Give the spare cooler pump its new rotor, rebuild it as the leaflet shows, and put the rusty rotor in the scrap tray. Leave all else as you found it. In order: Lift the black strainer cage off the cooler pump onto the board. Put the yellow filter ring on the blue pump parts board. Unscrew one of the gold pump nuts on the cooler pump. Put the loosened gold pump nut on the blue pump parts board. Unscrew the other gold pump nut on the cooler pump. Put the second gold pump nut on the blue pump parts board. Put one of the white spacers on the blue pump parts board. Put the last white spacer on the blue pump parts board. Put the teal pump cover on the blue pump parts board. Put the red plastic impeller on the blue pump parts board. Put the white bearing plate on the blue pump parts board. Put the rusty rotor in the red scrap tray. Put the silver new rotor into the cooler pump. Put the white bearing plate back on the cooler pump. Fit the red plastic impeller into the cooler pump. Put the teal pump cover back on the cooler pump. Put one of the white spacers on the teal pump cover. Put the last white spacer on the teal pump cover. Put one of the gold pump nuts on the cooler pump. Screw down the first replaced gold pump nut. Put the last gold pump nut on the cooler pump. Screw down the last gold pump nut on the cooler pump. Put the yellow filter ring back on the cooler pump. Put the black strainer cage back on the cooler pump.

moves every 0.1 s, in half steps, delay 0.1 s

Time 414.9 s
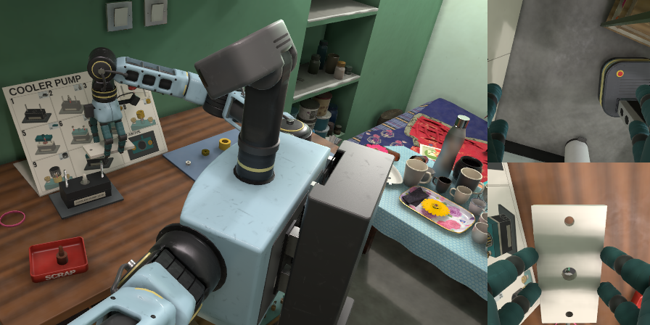C533 R426663504501600500560500420053t518466631i519535631m481535631r481466631e500625513 L401648327500600500544500590112t519566631i519434631m481434631r481566631e470593291

R441524451
R463534472
R482538490
R497528501
R503514503
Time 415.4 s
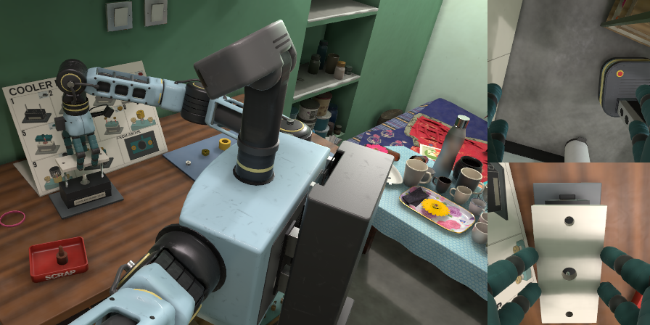C533 R414669495501600501560500420053t518466631i519535631m481535631r481466631e488626503 L401648327500600500544500590112t519566631i519434631m481434631r481566631e470593291

hold
hold
hold
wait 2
R506498502
hold
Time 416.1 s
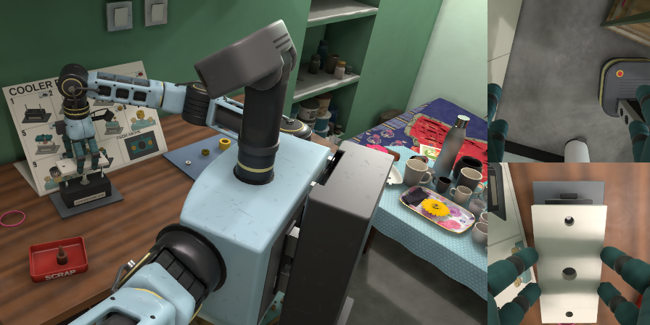C533 R414671495500600501560501420053t518466631i519535631m481535631r481466631e489627504 L401648327500600500544500590112t519566631i519434631m481434631r481566631e470593291

hold
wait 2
R501500503
hold
R502502501
R502504501
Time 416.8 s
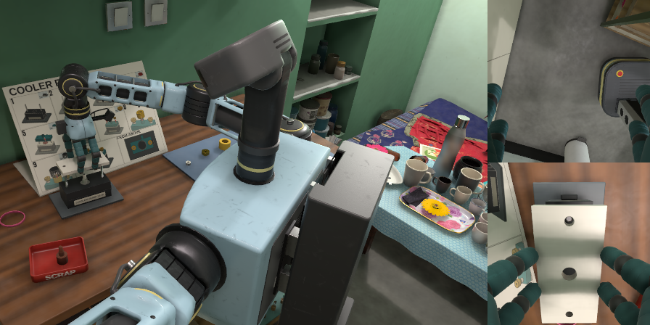C533 R414671495500600501560501420053t518466631i519535631m481535631r481466631e489627504 L401648327500600500544500590112t519566631i519434631m481434631r481566631e470593291

R502506501
R504506501
R504506501
R504506501
R502506501
